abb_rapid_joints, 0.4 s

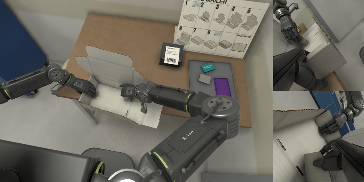R joints 85 48 -125 107 75 -14 -32, 455 -127 853, 30 0 -95, 2 100 0, 0, tips 15 43 103, 17 57 104, 2 45 108, -11 47 102, -24 89 85. L joints 37 41 -62 96 83 -57 -55, 432 96 825, 0 -3 -100, 1 100 -3, 39, tips 13 -20 105, 17 -71 105, 3 -72 105, -10 -73 102, -23 -71 92. Torso joints 780. Base. Camera 124 -215 1652, 41 6 -91, 17 -98 1
T_ROB_R: MoveAbsJ [84.6,48.3,-125.1,107.2,75.4,-13.8,-31.8], vmax, fine, tool0;
T_ROB_R: g_MoveTo 0.0;
T_ROB_R: Set_thumb [15.3,43.5,103.0];
T_ROB_R: Set_index [17.0,57.2,104.4];
T_ROB_R: Set_middle [2.3,44.7,107.6];
T_ROB_R: Set_ring [-10.6,46.8,102.5];
T_ROB_R: Set_little [-23.7,88.8,85.0];
T_ROB_L: MoveAbsJ [37.5,41.4,-62.4,95.9,82.9,-56.6,-54.5], vmax, fine, tool0;
T_ROB_L: g_MoveTo 38.7;
T_ROB_L: Set_thumb [12.6,-20.2,104.8];
T_ROB_L: Set_index [17.5,-71.4,105.2];
T_ROB_L: Set_middle [3.3,-71.6,105.4];
T_ROB_L: Set_ring [-10.4,-72.7,102.0];
T_ROB_L: Set_little [-23.3,-70.6,91.8];
Set_torso [780.1];
Set_base [0.0,0.0,0.0];

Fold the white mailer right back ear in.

T_ROB_R: MoveAbsJ [84.5,48.4,-125.0,107.2,75.2,-13.9,-31.4], vmax, fine, tool0;
T_ROB_R: g_MoveTo 0.5;
T_ROB_R: Set_thumb [14.3,69.5,87.0];
T_ROB_R: Set_index [17.2,52.3,103.6];
T_ROB_R: Set_middle [6.5,17.2,88.3];
T_ROB_R: Set_ring [-10.6,47.0,102.3];
T_ROB_R: Set_little [-23.6,88.9,84.9];
T_ROB_L: MoveAbsJ [37.2,42.0,-61.9,96.5,83.8,-56.4,-55.0], vmax, fine, tool0;
T_ROB_L: g_MoveTo 32.5;
T_ROB_L: Set_thumb [12.7,-26.6,104.9];
T_ROB_L: Set_index [17.7,-71.8,105.2];
T_ROB_L: Set_middle [3.3,-71.0,105.4];
T_ROB_L: Set_ring [-10.4,-72.6,102.0];
T_ROB_L: Set_little [-23.2,-69.9,91.9];
Set_base [0.0,-0.1,0.0];
